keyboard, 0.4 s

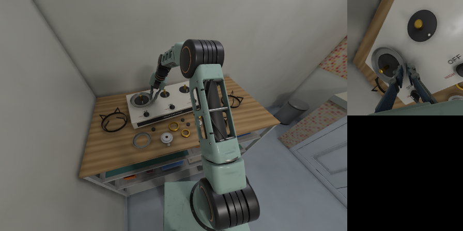R -148 535 635, -37 93 7, 91 37 -18, 15. Camera 1513, 0 75 66, 100 0 0

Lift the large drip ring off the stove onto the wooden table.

> a5 f14 w1
